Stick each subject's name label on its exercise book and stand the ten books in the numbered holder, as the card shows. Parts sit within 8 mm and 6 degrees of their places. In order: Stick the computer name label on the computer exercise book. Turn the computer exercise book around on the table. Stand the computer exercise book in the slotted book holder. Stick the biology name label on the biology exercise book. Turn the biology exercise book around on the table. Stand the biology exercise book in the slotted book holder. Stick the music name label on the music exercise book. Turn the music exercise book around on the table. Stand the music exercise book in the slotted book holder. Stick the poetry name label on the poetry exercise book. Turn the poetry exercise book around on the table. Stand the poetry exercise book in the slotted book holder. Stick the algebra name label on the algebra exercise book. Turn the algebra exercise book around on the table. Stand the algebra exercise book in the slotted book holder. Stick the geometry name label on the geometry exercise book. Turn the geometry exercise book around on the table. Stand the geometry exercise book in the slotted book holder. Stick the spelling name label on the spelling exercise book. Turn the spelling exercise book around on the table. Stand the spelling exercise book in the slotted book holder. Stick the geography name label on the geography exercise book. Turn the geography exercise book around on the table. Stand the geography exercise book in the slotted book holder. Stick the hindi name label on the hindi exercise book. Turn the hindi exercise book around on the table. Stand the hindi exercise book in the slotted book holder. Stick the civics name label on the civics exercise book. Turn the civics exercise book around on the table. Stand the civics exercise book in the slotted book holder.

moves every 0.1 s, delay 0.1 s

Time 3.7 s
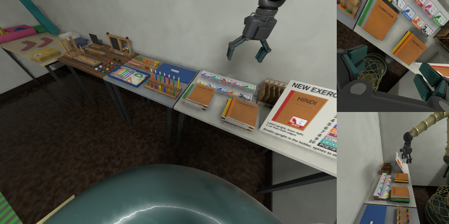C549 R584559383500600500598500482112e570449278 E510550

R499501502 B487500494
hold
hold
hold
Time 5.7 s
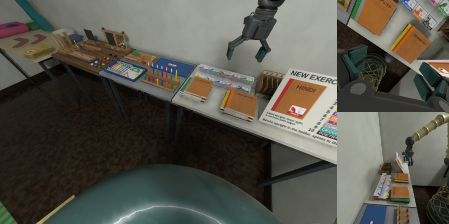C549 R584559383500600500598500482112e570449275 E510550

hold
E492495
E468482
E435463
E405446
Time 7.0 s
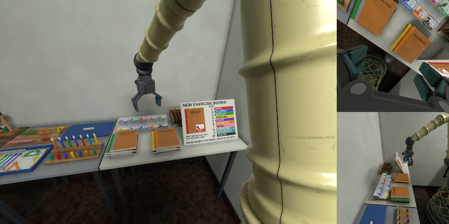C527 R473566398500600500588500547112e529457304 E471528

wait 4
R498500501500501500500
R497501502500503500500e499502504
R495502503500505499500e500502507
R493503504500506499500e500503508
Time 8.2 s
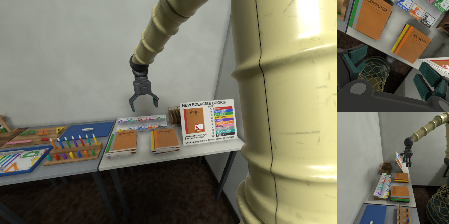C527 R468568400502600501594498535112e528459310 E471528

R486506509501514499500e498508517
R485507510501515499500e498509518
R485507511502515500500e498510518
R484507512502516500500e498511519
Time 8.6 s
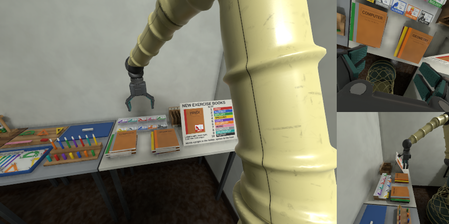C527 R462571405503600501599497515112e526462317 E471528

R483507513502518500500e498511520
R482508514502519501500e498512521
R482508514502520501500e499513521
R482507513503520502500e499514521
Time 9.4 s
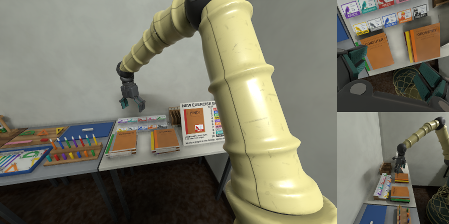C527 R447577417503600506591500458112e524474335 E471528

R485507515502521503500e499516519
R486507515503521503500e500516519
R487507515503521503500e500515518
R488507514502520503500e500515517
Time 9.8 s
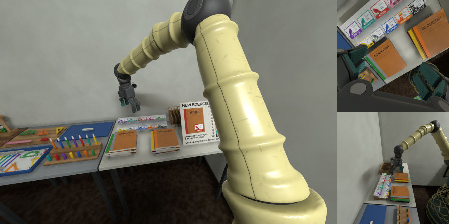C527 R441580424502600508572504431112e523481343 E471528

R488506514502519504500e500515515
R490506513502518504500e501514514
R492505512502517503500e501513513
R493505511501516503500e501512512
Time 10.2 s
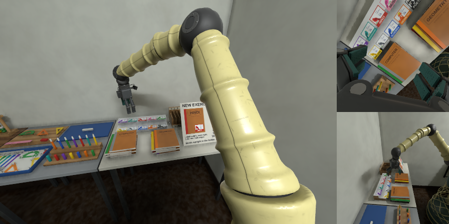C527 R436583430500599511548509413112e523488350 E471528

R493504510501514503500e501511510
R495504509501512502500e501510509
R496502508501511502500e501508507
R497503507501509502500e501507506
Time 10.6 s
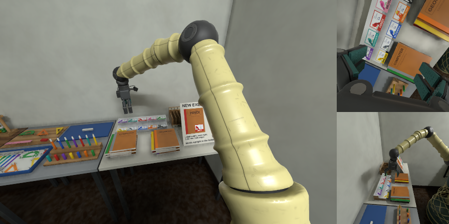C527 R433585434499599512527512405112e523493355 E471528

R497502506501507502500e501505505
R498501504501505502500e501503503
R499500502501503501500e501502502
hold
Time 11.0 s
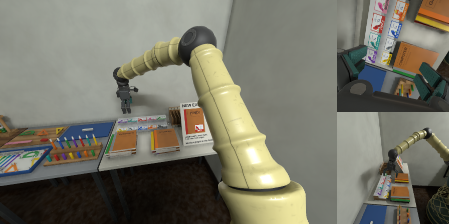C527 R432586437497599513516514402112e523495357 E471528

hold
hold
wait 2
R499511503500500500486
R497524507501500500462
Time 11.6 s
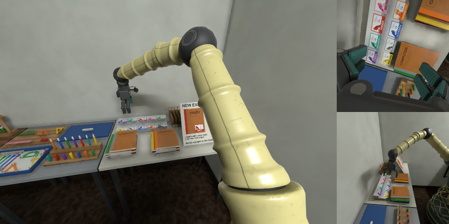C527 R432586437498599514515514402112e524495357 E471528

R496539512
R496548514502500500500e489523515
R496554513e489527516
R496553511501500500485e488526514
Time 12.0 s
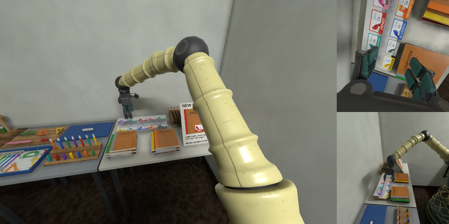C527 R431602442498599515515515402073e519503362 E471528

R497544506501500500500e490521511
R498531502
R499515500
hold
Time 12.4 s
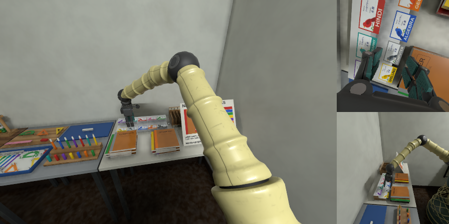C527 R429621445498599516515516402058e515512367 E471528

hold
hold
hold
hold
R500511501
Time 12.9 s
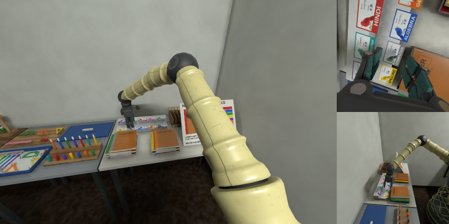C527 R429622445498599517515517403058e514513367 E471528

R501522503
R501527504
R500523503e498513506
R500515502501500501500
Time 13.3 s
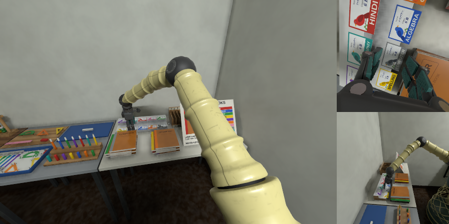C527 R430630446498599516515516402058e512516369 E471528

R500508502
R500505502
R499503502
R499501502
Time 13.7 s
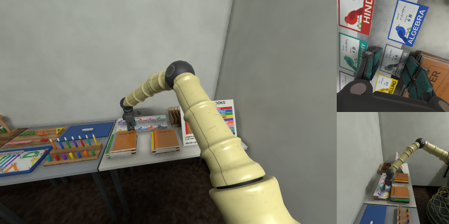C527 R429635447497598517515517403058e512520370 E471528

R500499502
R500497502499500500500
R500495502498500500500
R500493503
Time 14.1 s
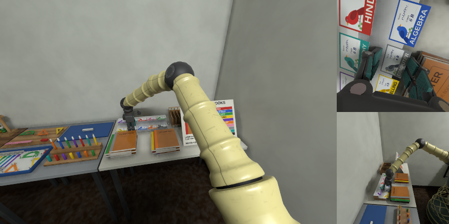C527 R429635448497599516515517402059e512520371 E471528

R500493503
R500495501
hold
R500500500500500499477
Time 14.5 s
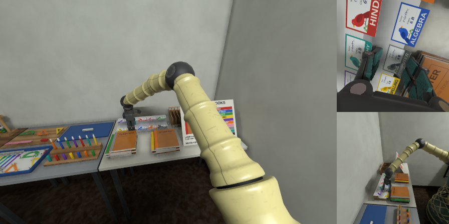C527 R429632449497599515515515402058e512520371 E471528

hold
R499500500500500500500
hold
R500504500499500500500
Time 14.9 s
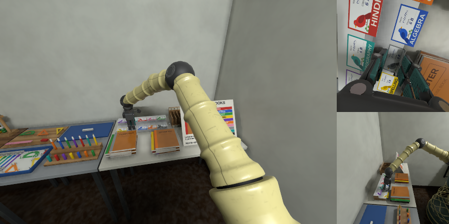C527 R429631449498599515515515402035e512520371 E471528

R501501494494500499500
R501499490489500498500
R500501494491500499500
R500502498
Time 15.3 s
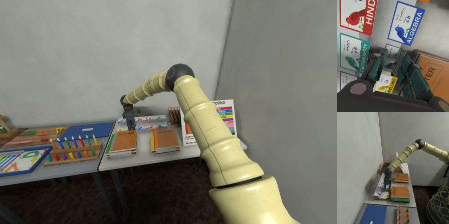C527 R430632447499600507515507401035e512523372 E471528

hold
R500499499500500500478
hold
hold
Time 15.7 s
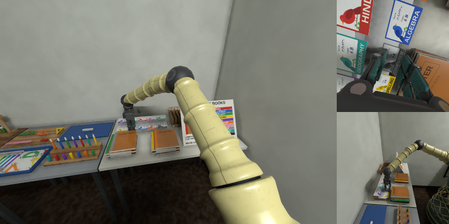C527 R430633446499600503515503401035e513524373 E471528

hold
hold
R500500498
R500500497500500500486
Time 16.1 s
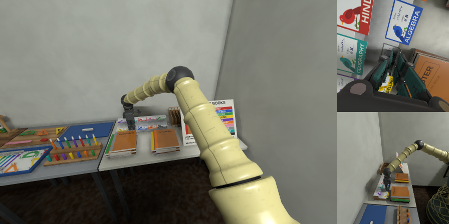C527 R430633446499600503515503401013e513524373 E471528

R500501497
R500501499
R500501500
hold
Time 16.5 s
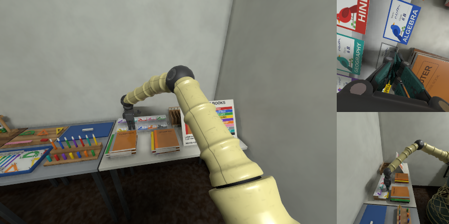C527 R430633445499600503515503401000e513524373 E471528

hold
R499499500501500495500
R499497499502500490500e479501493
R498495499502500487500
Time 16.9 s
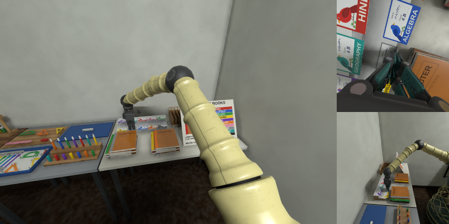C527 R430633445501600503515503401000e511524372 E471528

R498492500502500488500
R498489500502500491500
R498485499502500494500
R500475498500500499500
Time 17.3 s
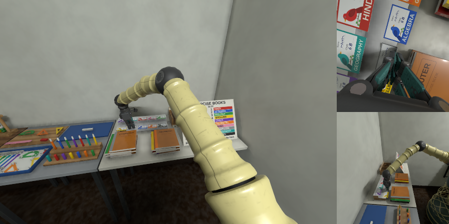C527 R429631445516599506516503401000e502524369 E471528

R501467497499500504500
R500474498
Re507498502
R499503501
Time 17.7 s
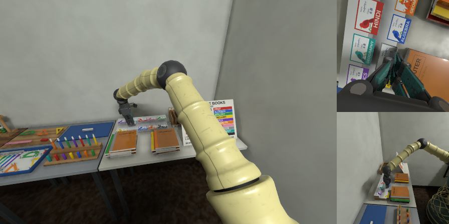C527 R429620446513599506516504401000e504519368 E471528

hold
hold
R500498499
hold
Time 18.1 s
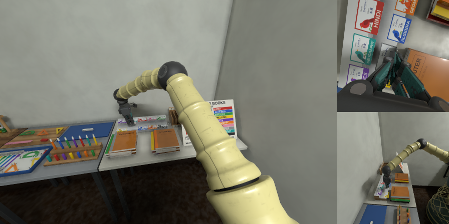C527 R429621445514599506516503401000e505520368 E471528

R501499499
hold
hold
hold
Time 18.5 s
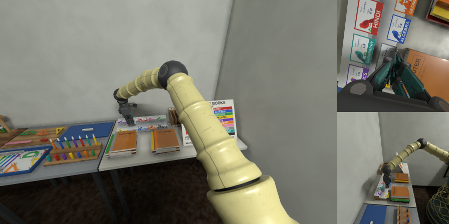C527 R429621445514599506516504401000e505519368 E471528

hold
R500486496
R501473490501500501500
R504471474502501501500
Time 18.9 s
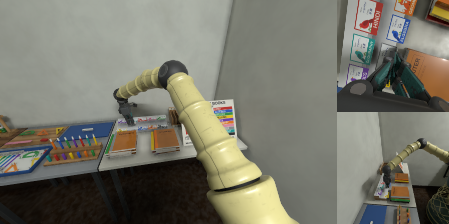C527 R429619444514599506516503401000e506518367 E471528

R508477458503501502500e521458480
R509484451505500502500e523455475
R509488448506499503500e520457473
R507493447506498505500e520460472
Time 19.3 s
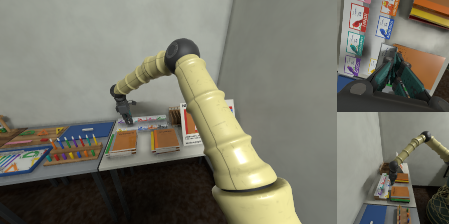C527 R432609429511599512515510402000e513500358 E471528

R506497448506497507500e519463472
R507507453507496508500e513468472
R506516459507496508500e497471467
R504522472506498506500e479478466
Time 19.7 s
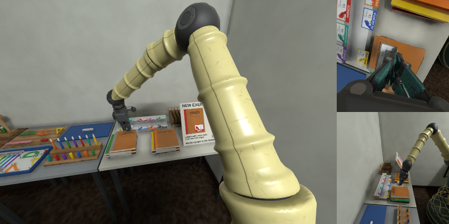C527 R435609407500597523518522404000e520484345 E471528

R502520485505499503500e470487471
R501513495503500501500e479495484
Re493499495
hold
